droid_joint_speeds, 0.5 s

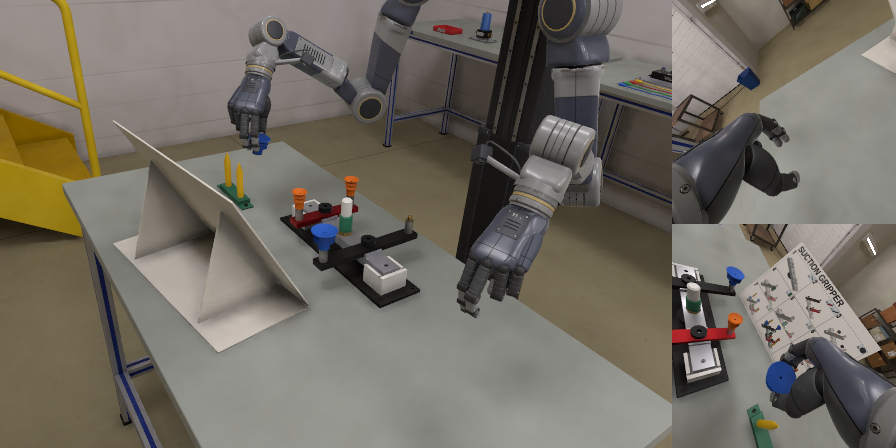R joints 42 21 -27 102 40 -95 -44, 464 -239 184, 0 0 -100, 75 66 0, 32, tips 15 22 124, 24 71 125, 7 68 125, -10 42 56, -22 41 51. L joints 87 16 -57 109 21 -80 -10, 421 396 164, 0 0 -100, -97 -24 0, 47, tips 15 -16 124, 23 -78 125, 7 -78 125, -10 -40 66, -22 -39 60. Torso joints 740. Base. Camera 962 791 635, -50 -71 -50, -83 55 5

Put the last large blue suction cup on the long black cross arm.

[-0.23, -0.30, -0.23, 0.35, -0.01, -0.14, -0.10, 0.82, 0.000, -0.017, 0.008, 0.000, 0.007, 0.002, 0.000, 0.007, 0.003, 0.000, 0.002, -0.002, -0.001, 0.003, -0.002, 0.00, 0.00, 0.00, 0.00, 0.00, 0.00, 0.00, 0.51, 0.000, 0.000, 0.000, 0.000, 0.000, 0.000, 0.000, 0.000, 0.000, 0.000, 0.000, 0.000, 0.000, 0.000, 0.000, 0.000, 0.000, 0.000, 0.000]
